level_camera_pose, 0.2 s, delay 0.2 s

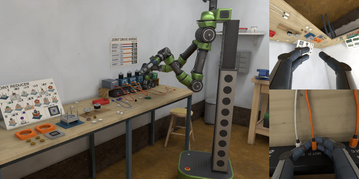R 138 589 2548, -8 99 7, -66 0 -75, 11, tips 0 -15 144, 12 11 146, -12 14 146. L 51 273 1635, -77 60 -23, 10 -24 -97, 25, tips 0 21 145, 12 -21 146, -12 -20 146. Base. Camera 1443, 0 24 97, 100 0 0
R534647887492599507434500425011t500500500i500500500m500500500 L513568659423560477510476403025t500500500i500500500m500500500 B500500500

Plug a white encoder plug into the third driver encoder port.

R534647887492599507434500425025t500493502i500510500m500506501 Lt500501500
